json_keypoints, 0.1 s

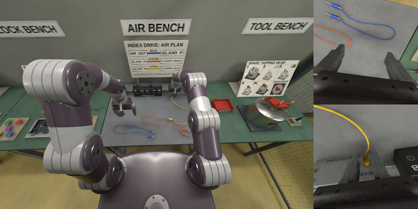R 635 -157 73, 21 1 -98, -3 100 0, 31. L 378 172 200, 0 0 -100, 0 100 0, 94. Base. Camera 17 -2 783, 58 -2 -81, -3 -100 0
{"right": {"points": [609.0, -157.4, 190.1, 635.5, -182.5, 72.9, 633.9, -131.1, 72.8]}, "left": {"points": [377.9, 171.6, 319.6, 377.7, 228.6, 199.6, 377.7, 114.6, 199.6]}, "base": [0.0, 0.0, 0.000]}

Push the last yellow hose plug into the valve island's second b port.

{"right": {"points": [575.3, -158.5, 200.8, 606.4, -178.2, 83.7, 595.1, -128.0, 83.5]}, "left": {"points": [377.7, 171.6, 319.8, 377.4, 228.6, 199.8, 377.4, 114.6, 199.8]}, "base": [0.1, 0.0, 0.000]}
